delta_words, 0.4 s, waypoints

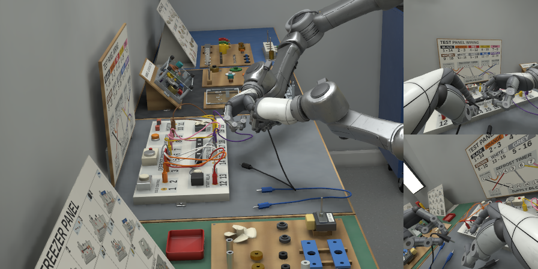R 94 614 1714, 25 48 -84, -96 -1 -29, 12, tips 16 31 122, 18 71 124, 7 47 80, -11 43 71. L 121 586 1649, -25 74 62, 93 36 -4, 0, tips 17 -39 134, 18 -61 135, 7 -48 68, -11 -47 60. Base. Camera 734, -2 34 94, 100 5 0

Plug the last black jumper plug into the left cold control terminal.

R left 12 down 21 away 15 tipaway 23 cw 5 tipleft 6 open 1t500499500i500500500m500500500r500500500 L right 4 up 20 near 10 tipaway 0t504465483i506534481m500500500r500500500 B500500500
